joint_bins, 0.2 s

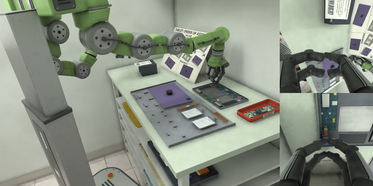R joints 13 67 2 21 151 108 -24, 706 -319 32, 4 9 -100, -91 40 0, 2, tips 19 -8 147, 18 10 147, -18 6 146, -18 -5 146. L joints 4 -27 79 88 131 163 -94, 471 132 179, 35 -34 -87, 75 -45 48, 0, tips 0 0 147, 18 -11 108, -18 -11 108, -18 11 109. Torso joints 665. Base. Camera -306 -848 540, 58 68 -45, 72 -68 -12

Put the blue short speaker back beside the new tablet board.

128 130 125 127 129 125 129 0 128 128 128 128 128 128 128 128 128 128 128 128 128 128 128 128 128 128 128 0 128 128 128 128 128 128 128 128 128 128 128 128 128 128 128 128
